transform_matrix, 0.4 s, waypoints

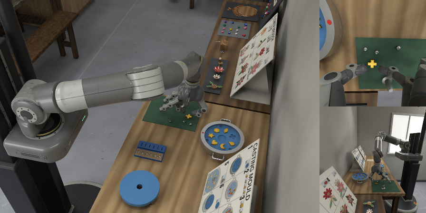R 524 396 30, -3 0 -100, -100 9 3, 27, tips 0 -26 158, 30 125 157, 0 24 160, -30 124 157. Camera 658 -706 1122, -17 70 -69, 97 23 -1
matrix: -0.089 -0.995 -0.032 0.524 -0.996 0.089 0.002 0.396 0.001 0.032 -0.999 0.030; gripper: 0.027; thumb: 0.000 -0.026 0.158; index: 0.030 0.125 0.157; middle: 0.000 0.024 0.160; ring: -0.030 0.124 0.157

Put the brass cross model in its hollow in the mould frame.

matrix: -0.081 -0.996 -0.034 0.524 -0.997 0.081 0.004 0.396 -0.001 0.034 -0.999 0.009; thumb: 0.000 -0.025 0.157
